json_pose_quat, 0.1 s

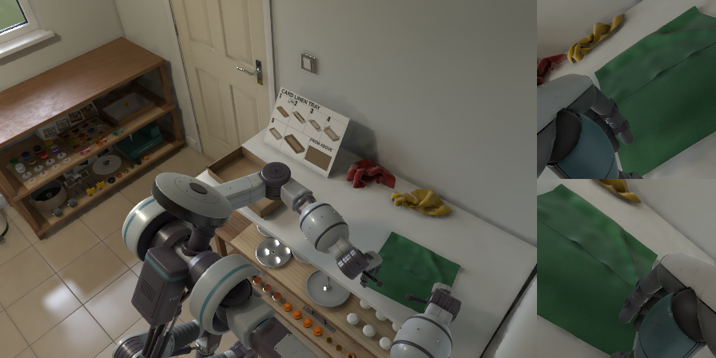R 636 -618 842, 0 0 -100, 98 21 0, 38, tips 21 29 153, 30 87 155, 6 87 155. L 585 -378 842, 0 0 -100, -99 -16 0, 37, tips 21 -29 153, 30 -86 154, 6 -87 155. Base. Camera -259 -816 2293, 47 53 -71, 71 -70 -6
{"right": {"position": [0.636, -0.618, 0.842], "rotation": [0.001, -0.629, -0.778, 0.000], "gripper": 0.038, "thumb": [0.021, 0.029, 0.153], "index": [0.030, 0.087, 0.155], "middle": [0.006, 0.087, 0.155]}, "left": {"position": [0.585, -0.378, 0.842], "rotation": [0.001, 0.761, -0.648, 0.001], "gripper": 0.037, "thumb": [0.021, -0.029, 0.153], "index": [0.030, -0.086, 0.154], "middle": [0.006, -0.087, 0.155]}, "base": [0.000, 0.000, 0.000]}

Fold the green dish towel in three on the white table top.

{"right": {"position": [0.635, -0.617, 0.828], "thumb": [0.022, 0.028, 0.153], "middle": [0.006, 0.087, 0.154]}, "left": {"position": [0.585, -0.379, 0.828], "middle": [0.006, -0.088, 0.155]}}
